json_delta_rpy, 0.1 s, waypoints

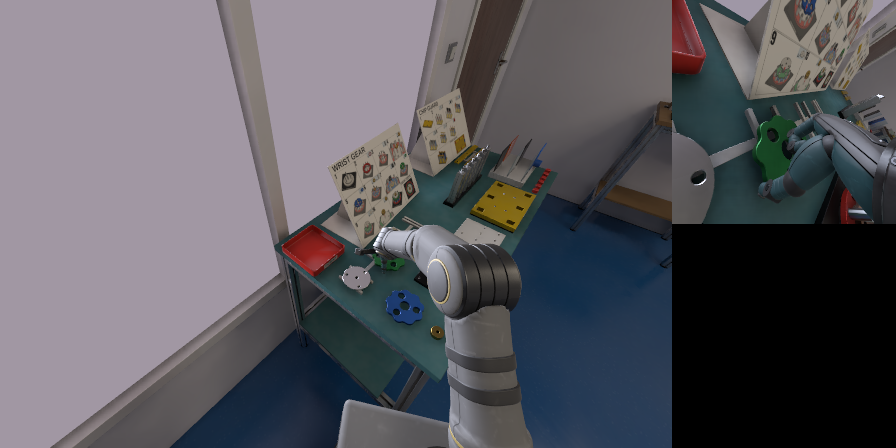R 583 131 816, -2 -4 -100, 99 -12 -2, 58, tips 10 2 104, 17 35 54, 2 111 100. Base. Camera 21 176 1483, 72 15 -68, 20 -98 0

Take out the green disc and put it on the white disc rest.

{"arm": {"position": {"x": 0.3, "y": 0.2, "z": -0.3}, "rotation": {"roll": -0.5, "pitch": 0.1, "yaw": -0.4}, "grip": 0.83, "thumb": {"thumb_x": 7.0, "thumb_y": -5.0, "thumb_z": 1.0}, "index": {"index_x": 0.0, "index_y": -0.3, "index_z": 0.1}, "middle": {"middle_x": 0.0, "middle_y": 9.0, "middle_z": -7.0}}, "base": {"forward": 0.0, "left": 0.8, "turn_left": 0.0}}
